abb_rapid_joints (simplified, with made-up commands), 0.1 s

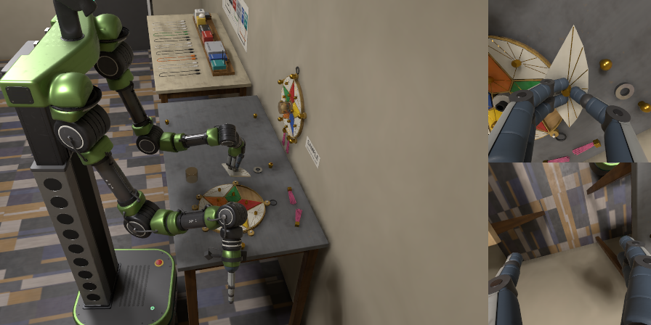R joints 20 18 102 -38 -101 -123, 520 -450 972, 0 0 -100, 0 100 0, 126, tips 0 -75 146, 12 74 147, -12 74 147. L joints -11 10 99 -35 -89 -122, 556 192 899, 0 0 -100, 61 79 0, 1, tips 0 9 145, 12 -10 146, -12 -9 146. Torso joints 668. Base. Camera 487 -1216 2110, 6 76 -64, 100 -4 4
T_ROB_R: MoveAbsJ [19.8,17.5,101.6,-38.1,-100.7,-123.2], v10, fine, tool0;
T_ROB_R: g_MoveTo 126.1;
T_ROB_R: Set_thumb [0.0,-74.9,145.6];
T_ROB_R: Set_index [11.5,73.7,146.7];
T_ROB_R: Set_middle [-11.5,73.7,146.7];
T_ROB_L: MoveAbsJ [-11.2,10.1,98.8,-35.3,-88.8,-122.3], v10, fine, tool0;
T_ROB_L: g_MoveTo 0.7;
T_ROB_L: Set_thumb [0.0,8.5,144.6];
T_ROB_L: Set_index [11.5,-9.8,146.3];
T_ROB_L: Set_middle [-11.5,-8.7,145.7];
Set_torso [668.2];
Set_base [0.0,0.0,0.0];

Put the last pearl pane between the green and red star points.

T_ROB_R: MoveAbsJ [19.9,17.5,101.6,-38.0,-100.7,-123.2], v10, fine, tool0;
T_ROB_R: Set_thumb [0.0,-74.8,145.6];
T_ROB_R: Set_index [11.5,73.6,146.8];
T_ROB_R: Set_middle [-11.5,73.6,146.8];
T_ROB_L: MoveAbsJ [-16.1,15.9,90.8,-35.0,-86.4,-121.1], v400, fine, tool0;
T_ROB_L: g_MoveTo 0.0;
T_ROB_L: Set_thumb [0.0,-4.5,138.6];
T_ROB_L: Set_index [11.5,2.5,141.1];
T_ROB_L: Set_middle [-11.5,0.7,141.4];
